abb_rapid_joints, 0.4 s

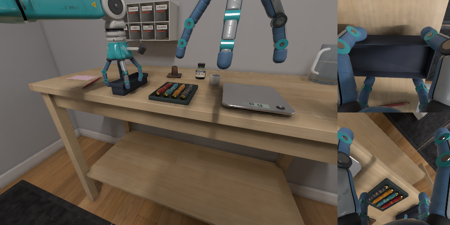R joints 87 14 -51 84 81 -111 -6, 418 30 154, 0 0 -100, 0 100 0, 126, tips 0 -73 123, 72 0 123, 0 72 123, -72 0 123. L joints 67 53 -53 70 -103 91 -108, 578 351 38, 6 -1 -100, -71 -70 -3, 96, tips 0 55 124, 55 0 123, 0 -55 123, -55 0 123. Torso joints 412. Head 20 28. Camera 163 31 176, 83 30 -47, 34 -94 0
T_ROB_R: MoveAbsJ [87.0,13.7,-51.3,83.8,81.3,-110.9,-6.4], vmax, fine, tool0;
T_ROB_R: g_MoveTo 126.1;
T_ROB_R: Set_thumb [0.0,-72.5,123.2];
T_ROB_R: Set_index [72.4,0.0,123.3];
T_ROB_R: Set_middle [0.0,72.4,123.3];
T_ROB_R: Set_ring [-72.4,0.0,123.3];
T_ROB_L: MoveAbsJ [66.7,52.7,-53.2,69.9,-102.5,90.9,-107.7], vmax, fine, tool0;
T_ROB_L: g_MoveTo 96.2;
T_ROB_L: Set_thumb [0.0,55.0,123.6];
T_ROB_L: Set_index [54.6,0.0,123.5];
T_ROB_L: Set_middle [0.0,-54.6,123.5];
T_ROB_L: Set_ring [-54.6,0.0,123.5];
Set_torso [412.1];
Set_head [20.0,28.0];

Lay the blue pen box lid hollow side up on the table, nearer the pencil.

T_ROB_L: MoveAbsJ [66.8,52.6,-53.3,69.6,-102.6,90.9,-107.9], vmax, fine, tool0;
T_ROB_L: g_MoveTo 86.5;
T_ROB_L: Set_thumb [0.0,49.0,123.6];
T_ROB_L: Set_index [50.6,0.0,123.5];
T_ROB_L: Set_middle [0.0,-50.6,123.5];
T_ROB_L: Set_ring [-50.6,0.0,123.5];
Set_head [19.8,28.0];
